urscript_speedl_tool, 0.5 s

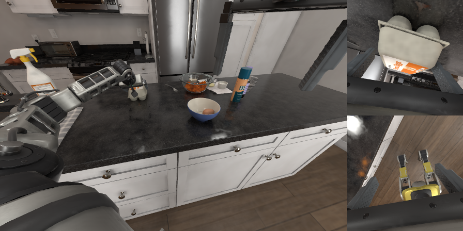R 131 56 184, 0 100 0, 84 0 -54, 110. L -222 287 650, -3 70 71, -99 9 -13, 110. Camera 354, 0 60 80, 100 0 0

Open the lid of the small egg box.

speedl(in_tool([0.000, 0.000, 0.000, 0.00, 0.00, 0.00]), a=5) # right
rq_move(0) # right
speedl(in_tool([0.002, 0.000, 0.004, -0.01, 0.00, 0.01]), a=5) # left
rq_move(43) # left
